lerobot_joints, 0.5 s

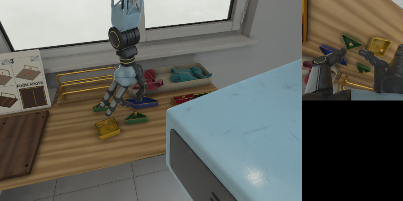R joints -5 60 4 102 -10 19 -81, 696 84 124, 0 0 -100, -13 99 0, 35, tips 0 -30 176, 30 124 157, 0 28 178, -30 124 157. Torso joints 753. Camera 63 298 611, 72 -35 -60, -46 -89 -4
{"j1.pos": -4.8, "j2.pos": 60.1, "j3.pos": 3.6, "j4.pos": 101.5, "j5.pos": -10.1, "j6.pos": 18.6, "j7.pos": -81.4, "grip.pos": 23, "thumb_x.pos": 0.0, "thumb_y.pos": -30.2, "thumb_z.pos": 175.8, "index_x.pos": 30.3, "index_y.pos": 124.4, "index_z.pos": 157.3, "middle_x.pos": 0.0, "middle_y.pos": 28.3, "middle_z.pos": 177.8, "ring_x.pos": -30.3, "ring_y.pos": 124.4, "ring_z.pos": 157.3, "t1.pos": 752.6}

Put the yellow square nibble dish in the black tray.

{"j1.pos": -14.8, "j2.pos": 61.9, "j3.pos": 2.3, "j4.pos": 96.6, "j5.pos": -5.0, "j6.pos": 21.3, "j7.pos": -70.6, "grip.pos": 23, "thumb_x.pos": 0.0, "thumb_y.pos": -30.3, "thumb_z.pos": 175.7, "index_x.pos": 30.3, "index_y.pos": 123.9, "index_z.pos": 157.2, "middle_x.pos": 0.0, "middle_y.pos": 28.4, "middle_z.pos": 177.7, "ring_x.pos": -30.3, "ring_y.pos": 123.9, "ring_z.pos": 157.2, "t1.pos": 753.9}
